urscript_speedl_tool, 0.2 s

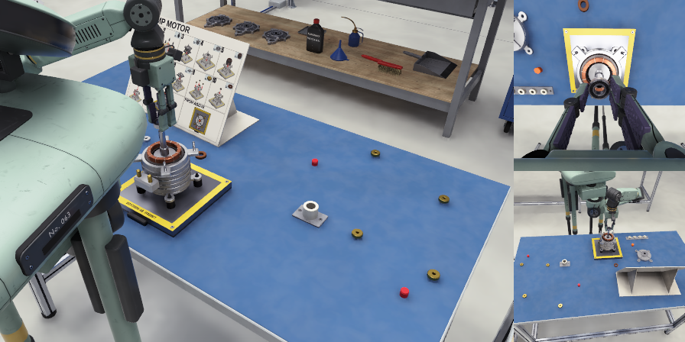R -221 568 942, 0 100 0, 82 0 -57, 33. Base. Camera 796, 0 61 79, 100 0 0

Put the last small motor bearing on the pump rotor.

speedl(in_tool([-0.007, -0.001, 0.020, 0.00, 0.00, 0.00]), a=5)
rq_move(203)
set_base([0.000, 0.000, 0.00])
